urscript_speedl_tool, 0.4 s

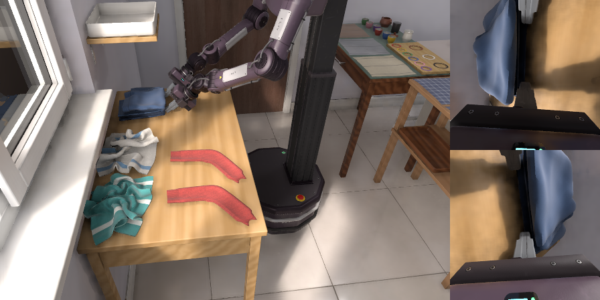R -271 798 1381, -71 66 -26, -66 -75 -8, 0. L -245 798 1250, -75 66 8, 66 74 7, 0. Base. Camera 1577, 0 64 77, 100 0 0

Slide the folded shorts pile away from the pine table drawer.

speedl(in_tool([-0.003, 0.013, 0.014, 0.00, 0.00, 0.00]), a=5) # right
rq_move(255) # right
speedl(in_tool([-0.002, -0.017, 0.019, 0.00, 0.00, 0.00]), a=5) # left
rq_move(254) # left
set_base([0.000, 0.000, 0.000])
